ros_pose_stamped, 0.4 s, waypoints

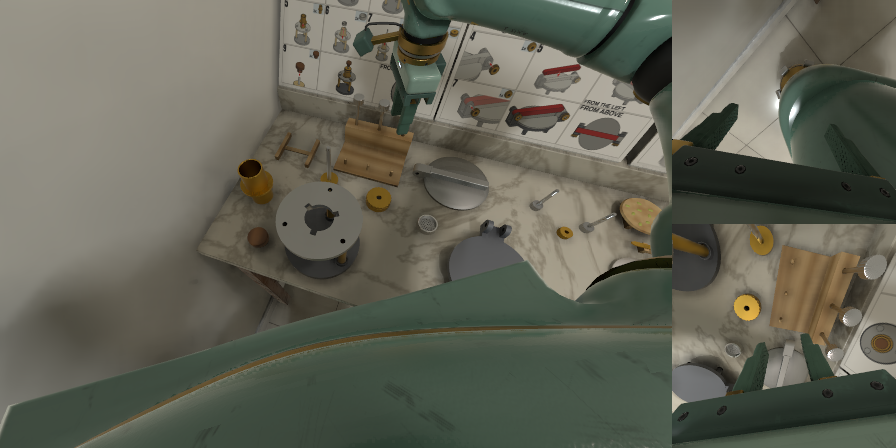R 483 -241 997, -1 0 -100, 99 -15 -1, 42. L 118 235 468, 0 0 -100, 0 -100 0, 110. Base. Head -15 64. Camera 126 -16 1352, 42 -11 -90, -26 -97 0
right_pose: {position: {x: 0.4835, y: -0.2405, z: 0.9965}, orientation: {x: -0.759, y: -0.651, z: 0.002, w: 0.002}}
right_gripper: {position: 0.0419}
left_pose: {position: {x: 0.1185, y: 0.2347, z: 0.4682}, orientation: {x: -1.000, y: 0.000, z: 0.001, w: 0.000}}
left_gripper: {position: 0.1100}
base: {forward: 0.0000, left: 0.0000, turn_left: 0.000}
head: {pan: -0.261, tilt: 1.116}

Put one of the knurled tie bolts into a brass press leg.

right_pose: {position: {x: 0.5437, y: -0.2962, z: 0.9918}, orientation: {x: -0.788, y: -0.616, z: 0.002, w: 0.002}}
base: {forward: 0.0002, left: -0.0001, turn_left: 0.000}
head: {pan: -0.261, tilt: 1.114}
